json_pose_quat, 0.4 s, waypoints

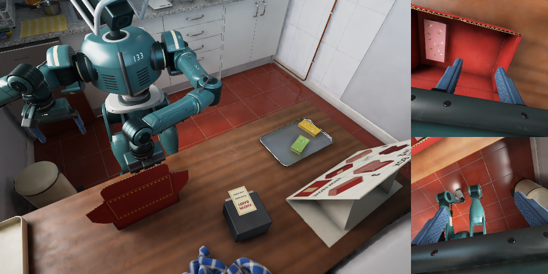R 348 -228 1081, 0 0 -100, 0 -100 0, 110. L 514 8 974, 1 0 -100, -18 98 0, 55. Base. Camera 969 46 1637, -63 21 -75, 31 95 1
{"right": {"position": [0.348, -0.228, 1.081], "rotation": [0.001, -1.000, 0.000, 0.000], "gripper": 0.110}, "left": {"position": [0.514, 0.008, 0.974], "rotation": [0.004, -0.089, 0.996, -0.002], "gripper": 0.055}, "base": [0.000, 0.000, 0.000]}

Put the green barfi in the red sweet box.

{"right": {"rotation": [0.000, -1.000, 0.000, 0.000]}, "left": {"position": [0.489, 0.169, 0.980], "rotation": [-0.001, -0.149, 0.989, 0.000]}}
